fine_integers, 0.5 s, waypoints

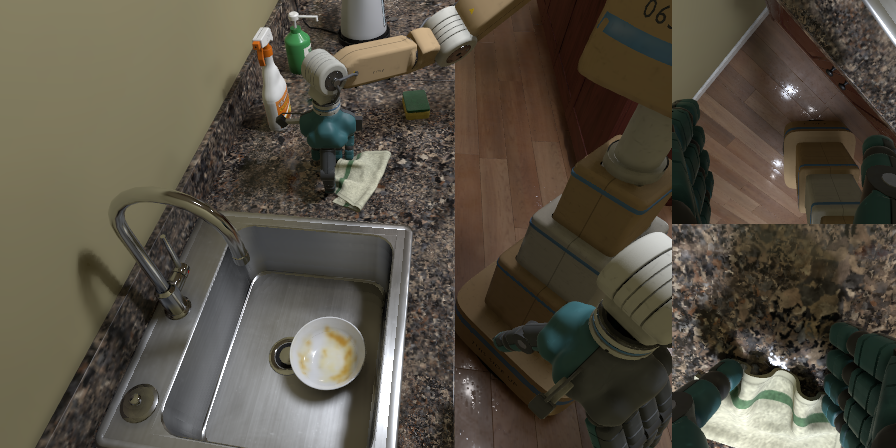R 565 -442 898, 2 -4 -100, -62 -78 2, 86, tips 0 -57 180, 43 55 184, 14 55 184, -14 55 184, -43 55 184. L 652 242 1037, 0 0 -100, 0 -100 0, 156, tips 0 97 180, 43 -93 183, 14 -93 183, -14 -93 183, -43 -93 183. Camera 974 258 1650, -32 -56 -77, -81 58 -8
56507,-44244,89806,29357,-10210,430,8600,0,-5687,18018,4273,5493,18371,1424,5493,18371,-1424,5493,18370,-4273,5494,18370,65207,24170,103701,-31394,-14,31,15640,0,9662,18023,4273,-9339,18343,1425,-9339,18343,-1424,-9339,18343,-4273,-9339,18343

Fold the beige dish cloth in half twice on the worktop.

56476,-44179,89641,29489,-9933,466,7018,0,-4530,18017,4273,5055,18369,1424,5055,18369,-1424,5055,18369,-4273,5055,18369,65224,24165,103690,-31407,-13,14,15640,0,9662,18023,4273,-9340,18342,1424,-9340,18342,-1424,-9340,18342,-4273,-9340,18342
